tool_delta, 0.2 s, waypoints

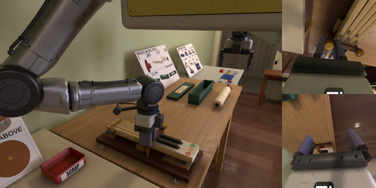R 397 184 777, 0 100 0, 84 0 -54, 94. L 17 364 511, -1 100 0, 38 0 92, 28. Camera 455, -1 37 93, 100 1 0

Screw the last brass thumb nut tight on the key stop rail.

R500500500 L500500500500499502497
